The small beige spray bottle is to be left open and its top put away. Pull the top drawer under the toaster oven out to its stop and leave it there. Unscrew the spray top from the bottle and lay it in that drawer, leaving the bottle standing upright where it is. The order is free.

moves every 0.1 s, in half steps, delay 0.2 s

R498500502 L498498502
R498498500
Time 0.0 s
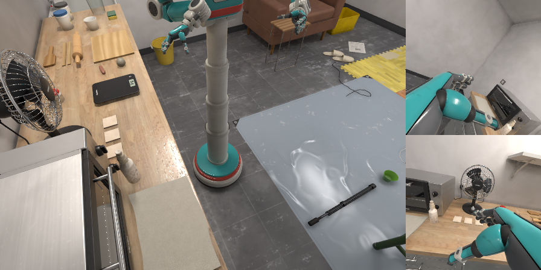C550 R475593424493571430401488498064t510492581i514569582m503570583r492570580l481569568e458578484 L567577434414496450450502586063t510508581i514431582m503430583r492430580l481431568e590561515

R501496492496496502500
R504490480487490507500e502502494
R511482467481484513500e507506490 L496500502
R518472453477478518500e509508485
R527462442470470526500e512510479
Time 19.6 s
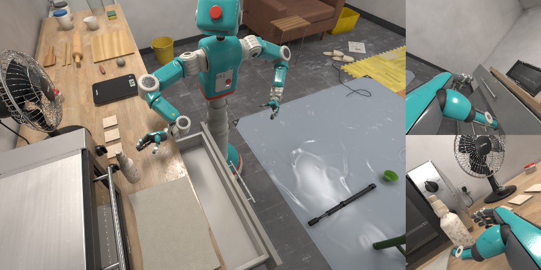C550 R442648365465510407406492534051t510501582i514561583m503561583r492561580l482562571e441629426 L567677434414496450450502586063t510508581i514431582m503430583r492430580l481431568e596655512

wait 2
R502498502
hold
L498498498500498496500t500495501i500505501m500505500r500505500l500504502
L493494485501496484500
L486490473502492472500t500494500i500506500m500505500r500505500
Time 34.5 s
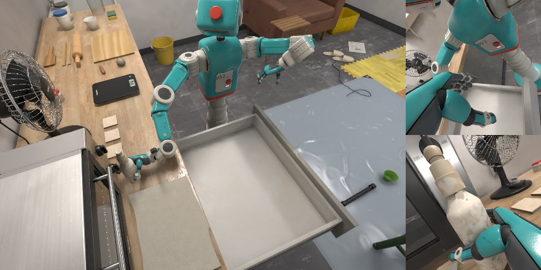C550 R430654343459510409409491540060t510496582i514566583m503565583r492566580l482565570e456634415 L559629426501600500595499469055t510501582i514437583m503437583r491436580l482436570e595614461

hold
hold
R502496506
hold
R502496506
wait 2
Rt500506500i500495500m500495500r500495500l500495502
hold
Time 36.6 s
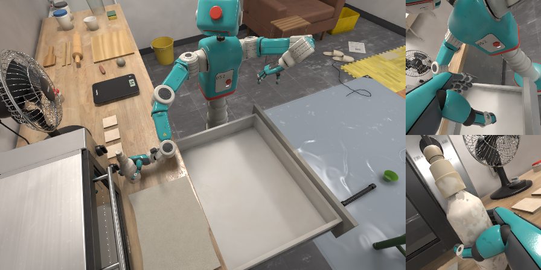C550 R430654343459510409409491540035t510503582i514550583m503547583r492548580l482558572e456634415 L559629426501600500595499469055t510501582i514437583m503437583r491436580l482436570e595614461

Rm500495500r500494500 Lt500505500i502495500m501495500r501531487l502522501
Rr500499500 Lt500505500i502495500m501494500r502533474l504537487
Rt500509500i500496499m500499499r500498499 Lr502523467l504532471
Rr500498499 Lm501497500r501509476l501516470
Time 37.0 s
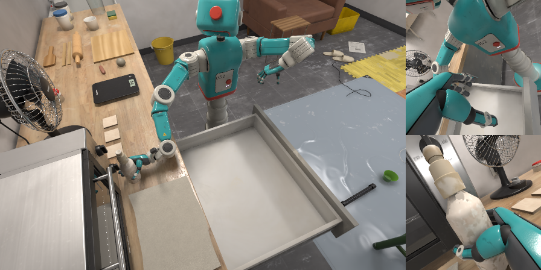C550 R430653343459510409409491540035t510502582i514550583m502543583r492545581l482558572e456634415 L559629426501600500595499469063t510506582i515431582m503433583r492465569l484458571e595614461

Rm500499499 Lt500501500
Rm500497499 Lr500500496
R503496508t500514499i500493499m500494498r500496499 Ll501500497
R519490518500498500500t502532492i499484496m501490496r501494498l500499500 Ll501500498
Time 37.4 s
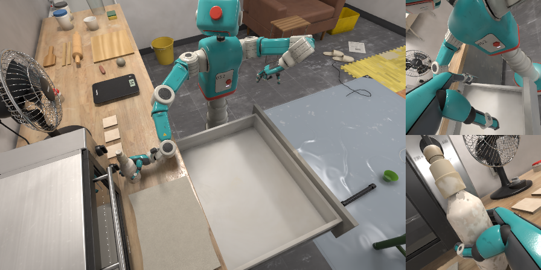C550 R430653343459510409409491540031t510505582i514548582m502544583r492546581l482558572e456634415 L559629426501600500595500469063t510508581i516432583m504430583r493474545l485474541e595614461

R536482527500496498500t505544479i499476491m501486493r501491497l500498501
R550472532500486498500t506543478i499476490m501486493r501490497
R560464531500476500500t505540480m500486493
R566468525500468500500t504538482r501490496l500498501
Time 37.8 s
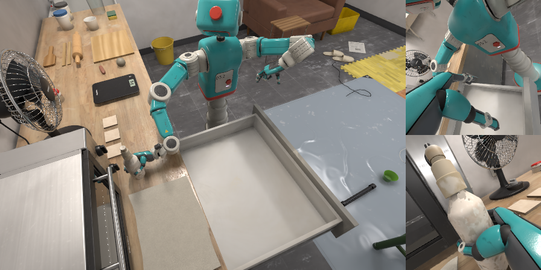C550 R438650347466511407406492533022t511512580i514546581m503542582r492545580l482558572e451630418 L559629426501600500595500469063t510508581i516432583m504430583r493473544l486474540e595614461

R569476517500464500500
R571484510500462500500 L500500504
R572490504500462502500
R572494502498462500500e504492494
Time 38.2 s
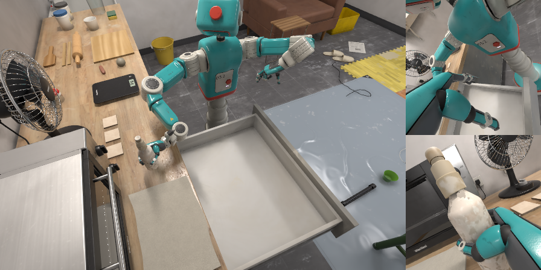C550 R451646350487511401401492512022t511511580i514545581m501541582r492544580l482557573e446628422 L559629426501600500595499469063t510508581i516432583m504430583r493473544l486474540e595614461

R572494502500462500500e509490493
R572494502500462500500
R572496502500462500500t502539481i499478492r500492498l500499500
R570496505500462500500
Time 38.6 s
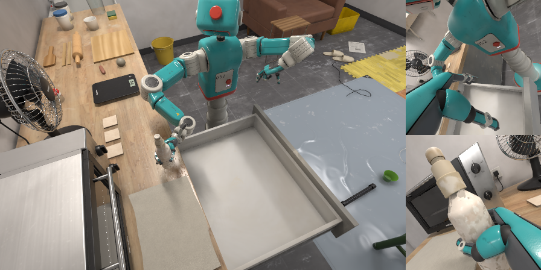C550 R469645350518510402402491481022t512511580i514545581m501541582r492544580l482557573e446626421 L559629426501600500595500469063t510508581i516432583m504430583r493473544l486474540e595613461

R570496507500464500500
R569496511500464500500r501491497
R569498515500462500500
R567500519500462500500
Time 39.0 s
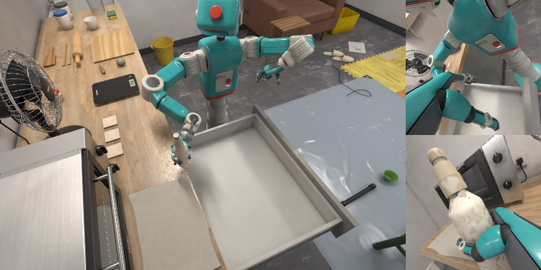C550 R484645351543510410411492456022t511511580i513546581m500540582r491544580l482557573e448626420 L559629426501600500595500469063t510508581i516432583m504430583r493473544l486474540e595613461

R566500523500462500500
R566502527500462500500
R564502529500462500500t501538482l501500500
R564504533500462500500
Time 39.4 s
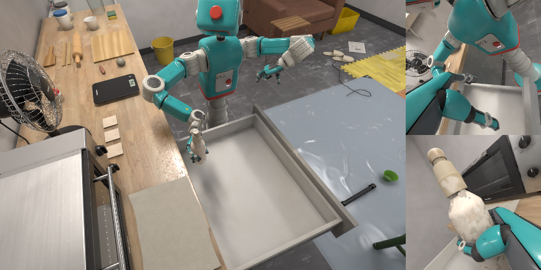C550 R497645355563510423424492436022t511512580i513546581m500540582r491544580l482557573e448626420 L559629426501600500595499469063t510508581i516432583m504430583r493473544l486474540e595613461

R563504539500464500500e513498489
R563506541500464500500e515496491
R561506543500462502500
R559506545500462502500
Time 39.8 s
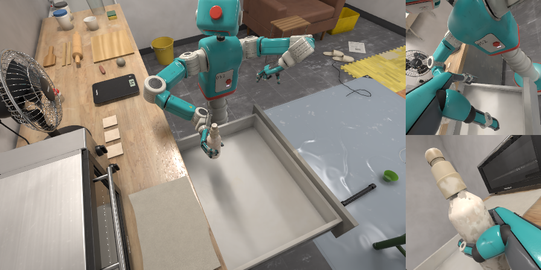C550 R511647363581510443444492418022t509512580i513546581m500540582r491544580l482559572e450626419 L559629426501600500595500469063t510508581i516432583m504430583r493473544l486474540e595614461

R557508547500462500500
R554510550500462500500
R550510552498462500500
R546510554500464500500
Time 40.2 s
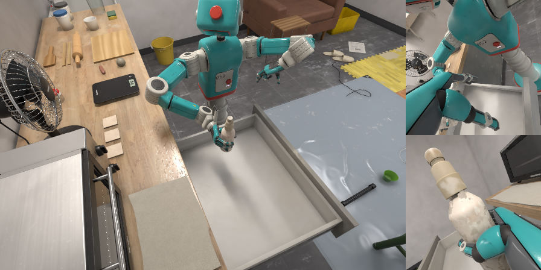C550 R525649374595511471472491405022t509512580i513546581m500540582r491544580l482559572e452627418 L559629426501600500595500469063t510508581i516432583m504430583r493473544l486474540e595613461

R544512556500464500500
R540514559500462500500t503538483i500478492l500498501
R537516563500462500500
R533516565500462500500
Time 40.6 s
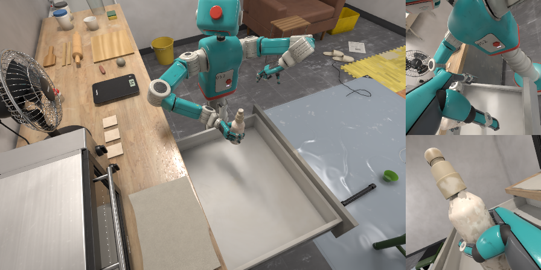C550 R534652386599510497498491400022t509512580i514546581m500540582r491544580l482559572e453629416 L559629426501600500595500469063t510508581i516432583m504430583r493473544l486474540e595613461

R531516567500462500500e513510493
R527518568500462500500e513510493
R527518570500462500500
R527518570500464500500
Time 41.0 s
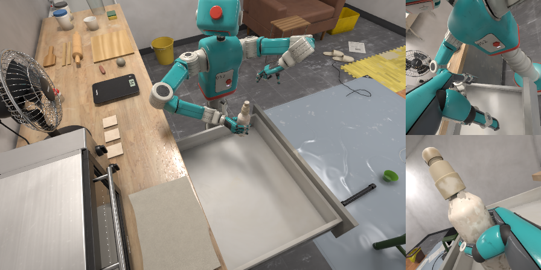C550 R540656401597510524525491404021t509512580i515545581m500540582r491544580l482559572e455632415 L559629426501600500595500469063t510508581i516432583m504430583r493473544l486474540e595614461

R527518570498464500500
R527518568498464502500
R525518564500466502500m503488494r501490496l499498501
R520514552500472500500
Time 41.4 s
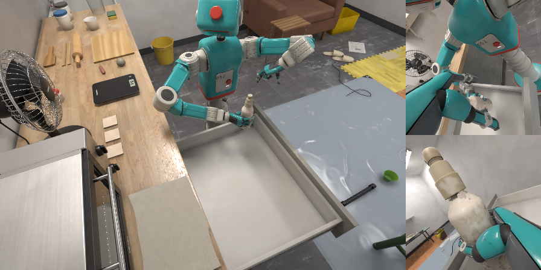C550 R545660414588510546546491412021t509512580i515545581m500540582r491544580l482559572e459636414 L559629426501600500595500469063t510508581i516432583m504430583r493473544l486474540e595614461

R513508539500480500500
R506502523500490500500i498479493m501490495
R503500510500496500500
hold
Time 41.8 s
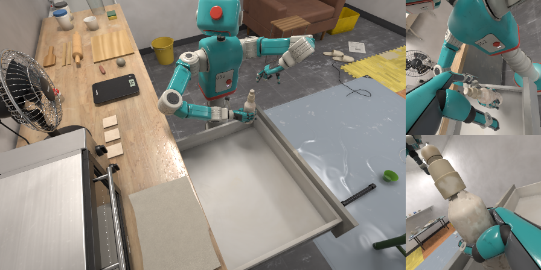C550 R548662422581510558559491420021t509512580i515545581m503540582r491544580l482560572e463638413 L559629426501600500595500469063t510508581i516432583m504430583r493473544l486474540e595614461

Rt504538483i499479492m500491496
hold
hold
hold
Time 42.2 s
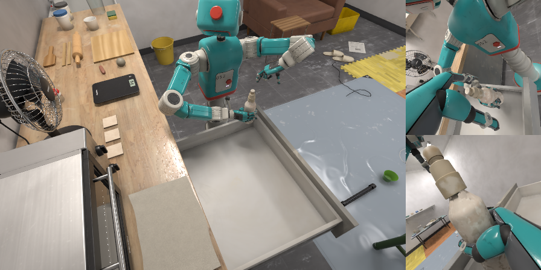C550 R548663422580510559560491420021t509512580i513545581m504540582r491544580l481560572e463638413 L559629426501600500595500469063t510508581i516432583m504430583r493473544l486474540e595614461

R498498500
Ri500480493l501499500
R498498502
hold
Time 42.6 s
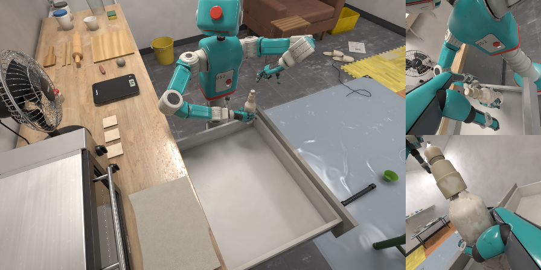C550 R548663422580510559560491420021t509512580i514545581m504540582r491544580l481560572e463638413 L559629426501600500595500469063t510508581i516432583m504430583r493473544l486474540e595614461

hold
R501498508504500498500t505538483m498492496l499499500 L472502494500508500500t500493501i500503501m500505500
R503498510510500497500 L445506484500516500500i500503500
R501498508508500497500 L428514476500524500500i500503500
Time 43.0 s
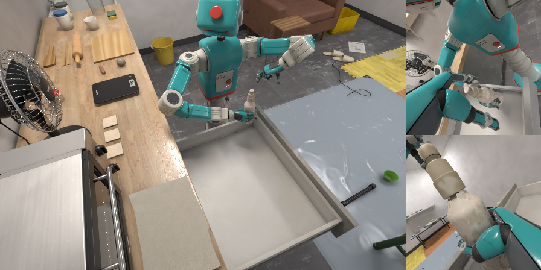C550 R548663422580509559559492420021t509512580i517545581m504540582r492544580l483561571e463638413 L558629425500600500594500467063t510506582i516432583m504431583r493473544l486474540e594614460

L426522476500530500500t500497500m500504500
Rt505538483i496480493m501491496r501490496 L449532486498534500500i500499499m500504500e459510461
L478540496498534500500i500498499e478516478
L498544504500534502500t500494500i500496499e487524483
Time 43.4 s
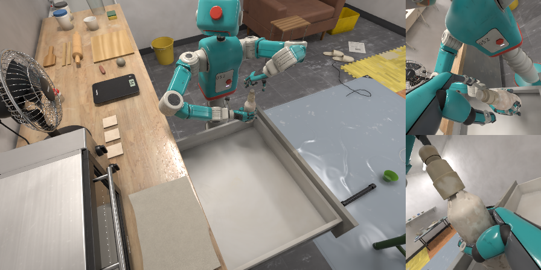C550 R548662423580505559559494420021t509512580i516545581m503540582r492544580l483561571e463639413 L544635420501600500584499446052t510500582i515438584m504438583r493473544l486474540e584614450

L502542504500534502500t501478498i500505501m500509499r500500498l500500499e487526483
R500498502500500500500 L502534504500528500500t500501500i500498499m500500499r500500499l500500499e487518485
R500498502 L500524504500520500500i500498499m500499500l500499500
L500512504i500496498r500500501l500500501
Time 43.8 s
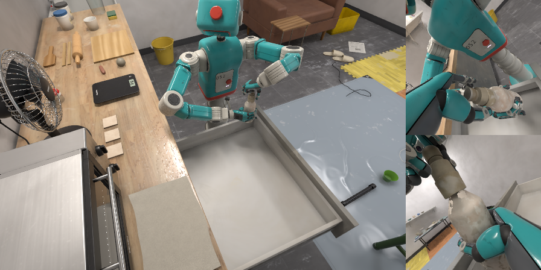C550 R548662423580506559559494420021t510512580i515545581m504540582r492544580l482561571e463639413 L544642420500600500572500430036t510488582i515440585m504443583r493473543l486474539e582619447

Li501496498
hold
Lt500501500
hold
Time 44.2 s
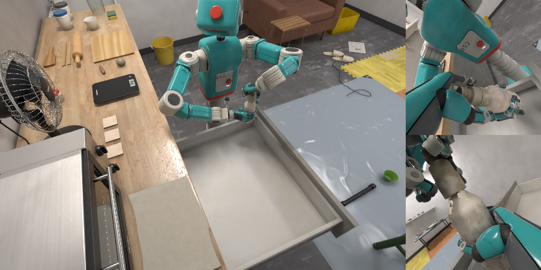C550 R548662423580505559559494420021t510512580i515545581m504540582r492544580l482561571e463639413 L544644420500600500569500427051t510500582i516438584m504439583r493473544l486474540e582620447

Rt506538483l501499500 Lt500499500i500496499m500501500
Lt501479499i499504501m500510499r500500499l500500499
R502498506 Lt503460491i499515501m500520496r500500498l501500498
Lt500503500i500497499m500497500r500501500l501500500
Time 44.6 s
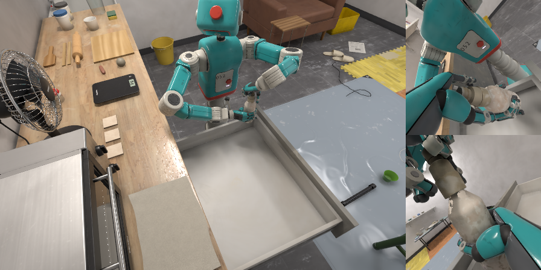C550 R548662423580505559559494420021t512512580i515545581m504540582r492543580l483560572e463639413 L544644420500600500569500427047t510496583i516437584m504441583r493473544l486474540e582619447

Lt500514500i501495498r500500501
Lm500489501l500500501
Li500499499
Lt500487499i499503501m500507499r500500499l500500499
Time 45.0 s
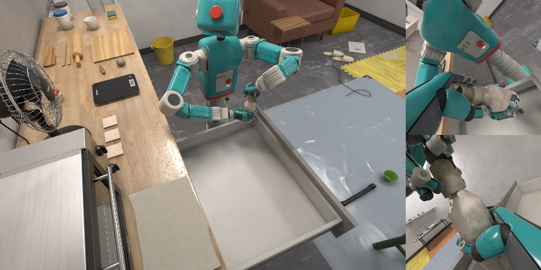C550 R548662423580505559559494420021t512512580i515545581m504540582r492543580l483560572e463639413 L544644420500600500569500427050t510498583i516438583m504439583r493473544l486474540e582619447

Lt500498500i500501500m500505500r500500499l500499500
L502500502t500498499i500502499m500505500r500501500l500499500
Lt500498499i500500499m500505500r500500501l500500501
Lt500498499i500502499m500505500
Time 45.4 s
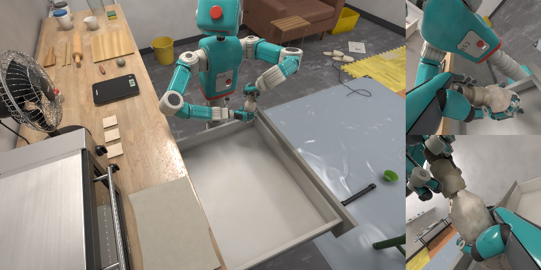C550 R548662423580505559559494420021t512512580i515545581m504540582r492543580l483559572e463639413 L544644420500600500569500427042t510494582i515440583m504445583r493474543l486474539e582619447

Rt502538483 Lt500496500i500505500m500505500l500501500
Lt500496500m500505500
Lt500496500i500505500m500505500
Lt500496500i500505500m500505500
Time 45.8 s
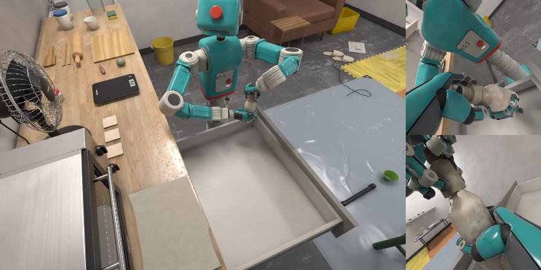C550 R548662423580505559559494420021t511512580i515545581m504540582r492543580l483560572e463639413 L544644420500600500569500427032t510489582i515445583m504451583r493474544l486475540e582620447

Lt500496500i500505500m500505500
Li500505500m500500499
Lt500501500i500505500m500499499
Li500505500
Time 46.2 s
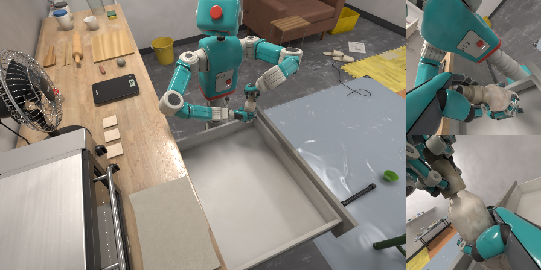C550 R548662423580505559559494420021t511512580i515545581m504540582r492543580l483560572e463639413 L544644420500600500569500427026t510487582i515450583m504452583r493474544l486475540e582620447

Ri499481494r501490496 Li500503500
Lt501480495i499509498m500509498r500500499l500499499
Lt504465484i498517494m499517493r500500498l501500498
Rt504538483i494479493m499492497r500491496l499500500 Lt506459472i497525489m499523488l501500498
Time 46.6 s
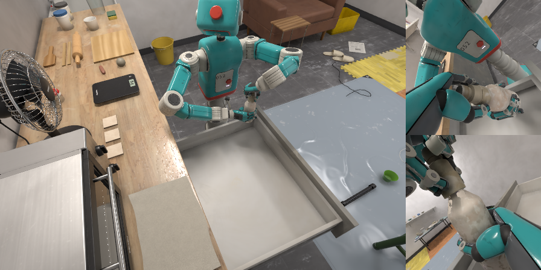C550 R548662423580505559559495420021t511511580i520545581m505540582r493543580l484561571e463639413 L544644420500600500569500427023t510484582i516451583m504452582r493474544l486474539e582620447

Lt506462474r500500498l501500498
Lt507462472i497527488m500524487r500500498
Lt507461472i496526489m500522488l500500498
Lt507461471i496525489r500500498
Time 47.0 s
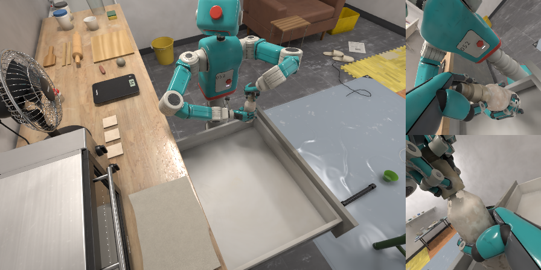C550 R548662423580505559559494420021t511512580i514546582m504540582r492543579l483561571e463639413 L544644420500600500569500427020t510484582i516452583m503454582r494474541l486474537e582620447

hold
hold
L502498504498490498500r500500498l500499499
L502498504498470498500
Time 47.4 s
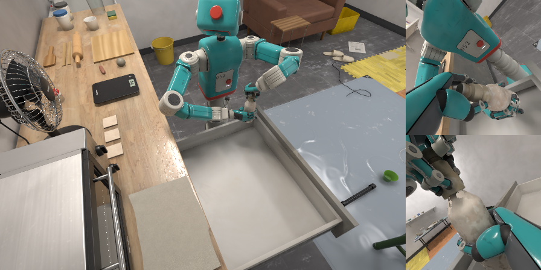C550 R548662423581506559559494420021t511512580i514546582m504540582r492543579l483561571e463639413 L544644420500600500569500428021t510484582i516452583m504454582r494474539l486474536e582620447

L500498504500454500500
L502498504500448500500
L502498504500448500500
L500498504500448500500t514461471m498523487r500499499l500499499e524494524
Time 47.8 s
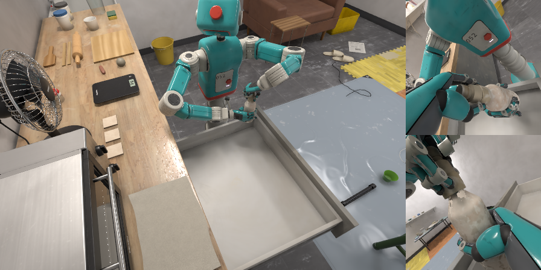C550 R548662423580505559559494420021t511512580i514546582m504540582r492543579l483561571e463639413 L544644420500600500586500450020t504483581i517454583m505453582r494474538l486473535e587620450

L500498502500448500500
L500498502498450500500t518461471i496521490
Rt503537484i499480493m499492496 L500498502498448500500t520462470m497524486r500499500
L500496502500448500500
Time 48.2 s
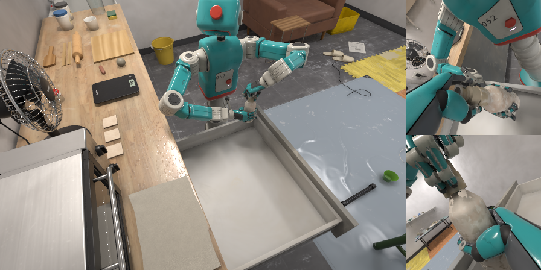C550 R548662423580505560560494420020t511513580i514546582m504540582r492543579l483561571e463639413 L544644420500600501599500484017t498481580i518456582m506453582r494473537l486472534e592619456

L502496500500436498500e518484529
L500496502498414498500
L500496502498398498500
L500494504500394500500t517460469i497523490e503454534
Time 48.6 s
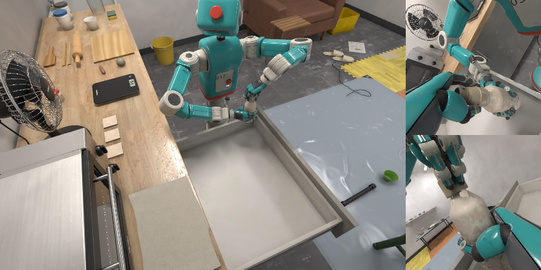C550 R548662423580505560560494420020t510512580i511545581m502539582r492543579l482561571e463639413 L544644420501600500591499541020t505484581i516454582m504454582r494472537l486472534e596616463

L498496504502394500500i498524489m500522487
L498496504500394500500
L496496504500394500500t506460469i499526488m501519488
R502500500 L496496504500394500500t501461472m502517490
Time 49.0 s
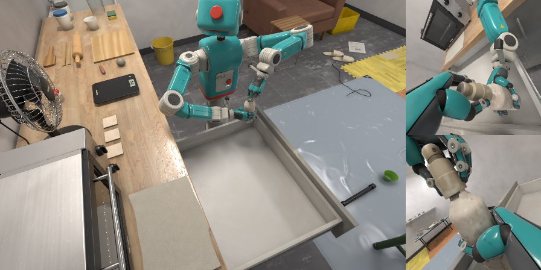C550 R548662423580505559559493420020t509512580i511545581m502539582r492543579l482561571e463639413 L545644420500600501546499589018t519483581i513452583m502458582r494472537l486472534e595606468

Ri502482495l500499500 L496496504500394500500t496464474m502515491e442450471
L496496502500394500500t492466475i502528487m502512493
L498496502500394500500t490466475
L498496502500392500500e425470464
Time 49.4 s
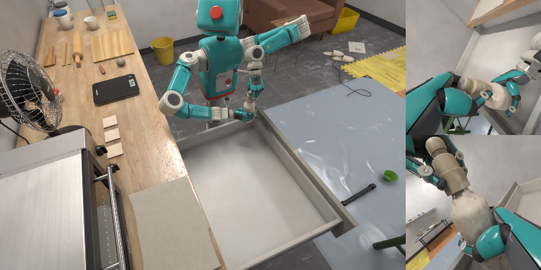C550 R548662423581505559559494420020t511512580i514545581m502539582r492543580l482560572e463639413 L544644420499600501472499596013t526479580i511451583m502462580r494472537l486472534e585596463

L498498502500392500500t490465474
L498498502502394500500
L500498502502416498500t493462472i500528487m502514491
L500498502502456498500
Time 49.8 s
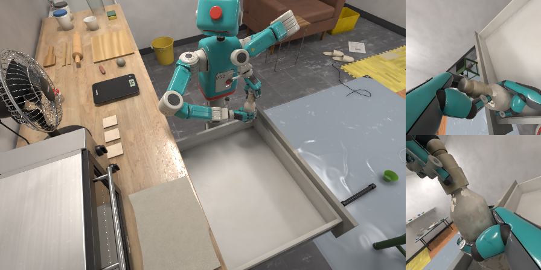C550 R548662423580505559559495420020t512512580i515546581m502539582r492543579l483560572e463639413 L544644420499600500413499550018t516483581i513451583m501458581r494472537l486472534e570592457

Lt502462473i498527488m502519489
L502500504t509464476i496525488m500522487
hold
Lt514472486i496517493m499519491
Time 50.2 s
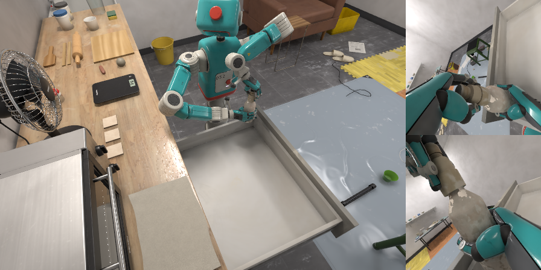C550 R548662423580505559559494420020t511512580i515545581m502539581r492542579l483561571e463639413 L544644420500600500405500532015t497480579i518456582m504454582r494472537l486472534e567592455

Lt505489498i498505499m500507498
Lt501501500i499498501m500499501
Lt500502499i499496500m500496500
Lt500503499i500494500m500495500
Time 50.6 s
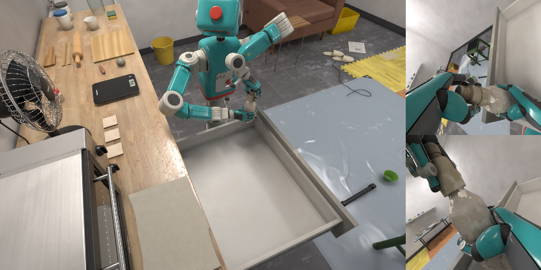C550 R548662423581505559559494420020t511512580i515545581m502539581r492543579l483561571e463639413 L544644420500600500405500532019t498482580i518454583m504452583r494472537l486472534e567592455

Lt506517501i500484499m500484499r500501502l500501502
Lt510517503i498484500m500486500r500501504l500502502
Lt510512502i497492500m500494500r500500503l500501504
Rt502537484i498480494m501493497 Lt507503501i498500500r500500502l500500502
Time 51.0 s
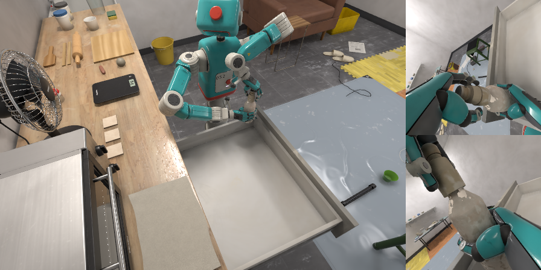C550 R548662423580505559559494420020t511512580i515545581m502539581r492543579l483561571e463639413 L544644420499600501405499532044t502495581i518441583m504440582r494473539l486473535e567592455

Li499503500r500500503l500500503
hold
hold
Lt501500500
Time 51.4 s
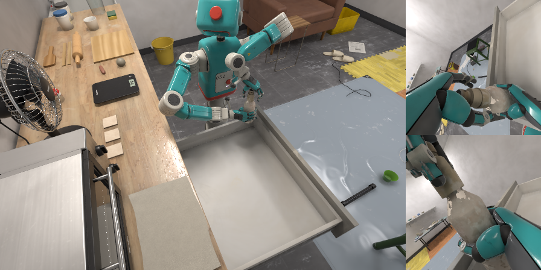C550 R548662423580505559559494420020t509512580i519545582m503539581r493543579l484562571e463639413 L544644420499600501405499532047t509498582i516441582m504441582r494473543l486474539e567592455

Rt505538483i494480493l498499501
L502498504498508500500
L502498502498544500500r499501501
L502498502500584502500e548502524
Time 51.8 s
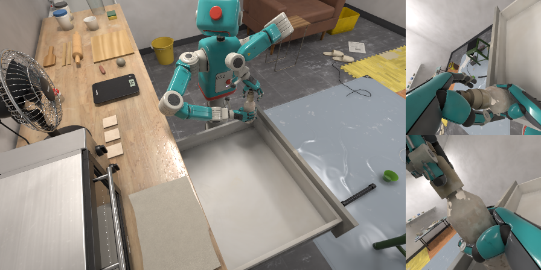C550 R548662423580505559559494420020t509512580i517545582m503539581r492543579l483563571e463639413 L544643420500600500406500534047t510498582i516441582m504441582r494473543l486474539e568592455

L502500504500606502500
L502498504498612500500
Rt506537484l499500500 L500498502498610500500l501500500
L500498502498610500500r500499499e570540534
